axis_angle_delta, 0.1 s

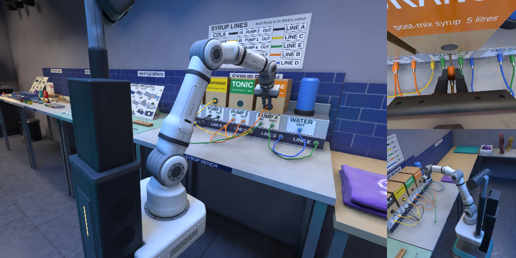R 689 -81 209, 50 7 -86, 15 -99 1, 14. Base. Camera -331 -458 348, 72 64 -27, 67 -74 4

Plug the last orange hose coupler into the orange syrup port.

position: 0.5 0.0 0.0; rotation: -0.10 0.45 -0.89 0.1; gripper: 0.0
base: 0.0 0.0 0.0
